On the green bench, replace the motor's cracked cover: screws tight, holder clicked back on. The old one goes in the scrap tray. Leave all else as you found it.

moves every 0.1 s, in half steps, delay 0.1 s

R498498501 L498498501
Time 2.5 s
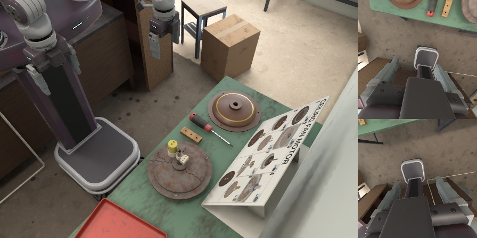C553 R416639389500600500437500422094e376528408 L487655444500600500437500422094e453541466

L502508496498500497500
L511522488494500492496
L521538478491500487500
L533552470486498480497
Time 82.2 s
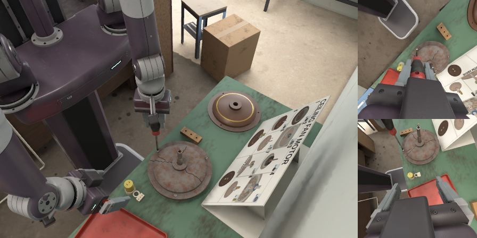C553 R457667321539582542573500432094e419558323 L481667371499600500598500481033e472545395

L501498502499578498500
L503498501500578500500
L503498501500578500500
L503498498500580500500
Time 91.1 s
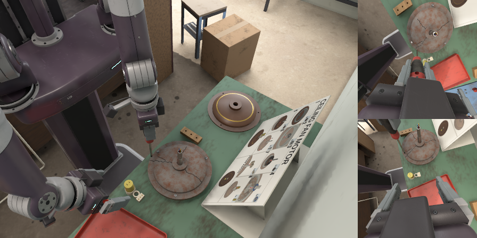C553 R457667321539582542573500432094e419558323 L478661359500600500505500400033e468544392

L499496467499594498500
L500498468500594500500
L499498467500594500500
L501498470498594501500
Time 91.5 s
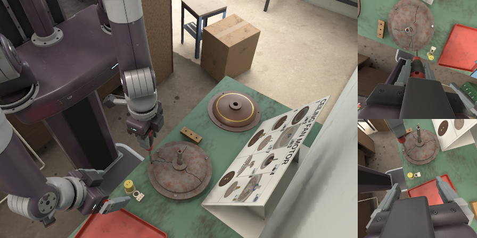C553 R457667321539582542573500432094e419558323 L478661351500600500440500420033e468547389

L498498472497594499500
L499498471497592499500
L501498470500594500500
L507498475500594500500
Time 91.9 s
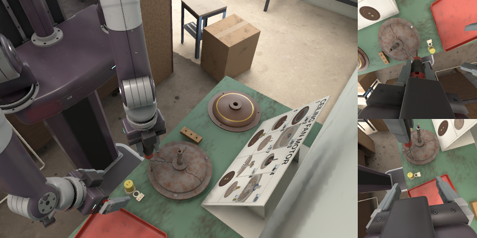C553 R457667321539582542573500432094e419558323 L478661344500600500403500477033e468549385

L510498479499594498500
L514496481499594498500
L514496485499594498500
L517498486500594500500
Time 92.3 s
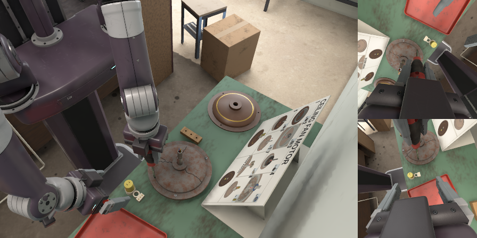C553 R457667321539582542573500432094e419557323 L480661339500600500411500545033e469551383

L520500486500594500500
L518500487499594498500
L521498488497592499500
L523498487498594501500
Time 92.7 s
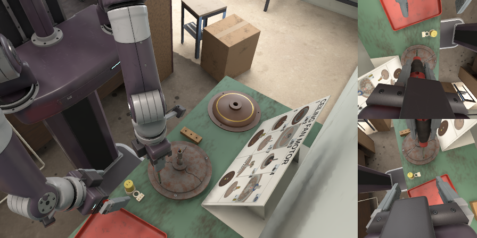C553 R457667321539582542573500432094e419558323 L484661335500600500460500592033e471554382

L523500487500594500500
L523502491499594498500
L524502496499594498500
L526506499499594498500
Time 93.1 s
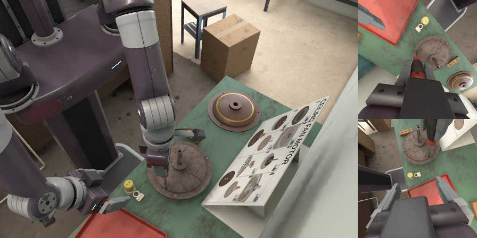C553 R457667321539582542573500432094e419557323 L489662332500600500528500596033e474556380

L528510498500588500500
L523514498500564500500
L517516503497536499500
L508516504497516499500
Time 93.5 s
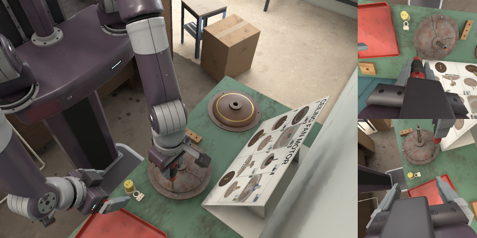C553 R457667321539582542573500432094e419557323 L495665332500600500574500567033e477560379

L501512504
L499506503
hold
L499498503500500500500
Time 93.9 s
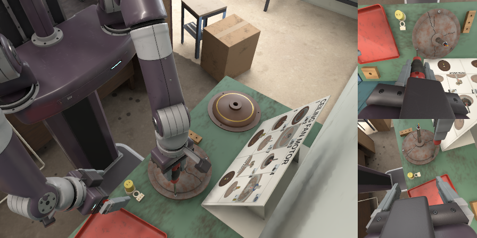C553 R457667321539582542573500432094e419557323 L495667332500600499577500564033e477561378

hold
hold
L499504506
L499508506
L499510506
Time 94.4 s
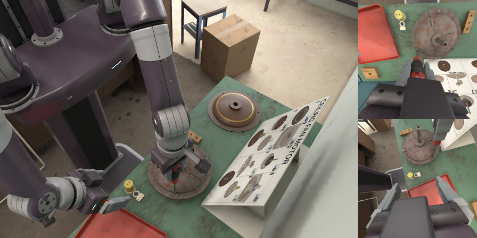C553 R457667321539582542573500432094e419557323 L495668332500600500577500564033e478561378

L499508503500498500500
L499504503500484500500
L498502504500468500500
L497502502500448500500
